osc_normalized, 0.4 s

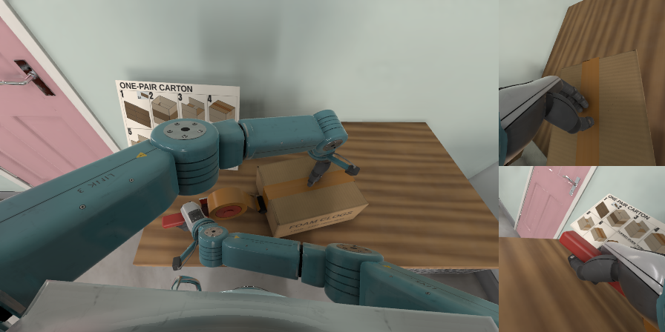R 339 211 820, 15 28 -95, 84 47 27, 0, tips 52 69 95, 20 39 72, 7 39 68. L 449 -160 933, -27 18 -95, -79 52 32, 21, tips 15 -29 124, 21 -64 125, 4 -66 125. Base. Head 4 54. Camera 108 7 1452, 59 4 -81, 7 -100 0

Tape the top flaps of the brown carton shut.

[-0.007, 0.013, 0.343, 0.343, 0.104, 0.005, 1.00, 0.000, 0.000, 0.000, 0.000, 0.000, 0.000, 0.000, 0.000, 0.000, 0.000, 0.000, 0.000, 0.000, 0.000, 0.000, 0.11, 0.000, 0.000, 0.000, 0.000, 0.000, 0.000, -0.003, 0.007, 0.001, 0.000, 0.000, 0.000, 0.000, 0.000]
